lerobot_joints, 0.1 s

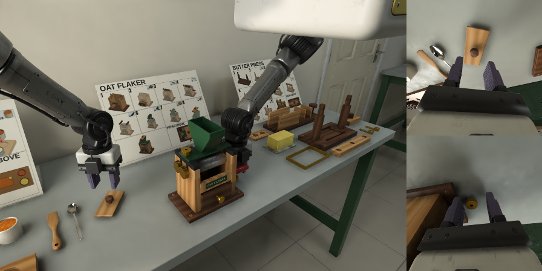R joints 54 20 -121 93 -135 57 -83, 308 -74 883, 0 0 -100, 1 -100 0, 46. L joints 70 43 -128 93 -116 41 -149, 412 298 936, 0 0 -100, -59 -81 0, 44. Torso joints 702. Base. Camera -189 381 1349, 74 -50 -45, -56 -83 -1
{"right_j1.pos": 53.6, "right_j2.pos": 19.7, "right_j3.pos": -120.5, "right_j4.pos": 93.3, "right_j5.pos": -134.8, "right_j6.pos": 56.8, "right_j7.pos": -82.8, "right_grip.pos": 49, "left_j1.pos": 69.9, "left_j2.pos": 43.4, "left_j3.pos": -128.2, "left_j4.pos": 92.8, "left_j5.pos": -116.0, "left_j6.pos": 41.4, "left_j7.pos": -149.3, "left_grip.pos": 47, "t1.pos": 702.1, "forward.pos": 0.0, "left.pos": 0.0, "turn_left.pos": 0.0}

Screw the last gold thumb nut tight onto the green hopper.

{"right_j1.pos": 53.2, "right_j2.pos": 19.5, "right_j3.pos": -120.6, "right_j4.pos": 92.8, "right_j5.pos": -135.0, "right_j6.pos": 56.6, "right_j7.pos": -82.9, "right_grip.pos": 49, "left_j1.pos": 69.9, "left_j2.pos": 43.4, "left_j3.pos": -128.2, "left_j4.pos": 92.8, "left_j5.pos": -116.0, "left_j6.pos": 41.4, "left_j7.pos": -149.3, "left_grip.pos": 47, "t1.pos": 702.1, "forward.pos": 0.0, "left.pos": 0.0, "turn_left.pos": 0.0}
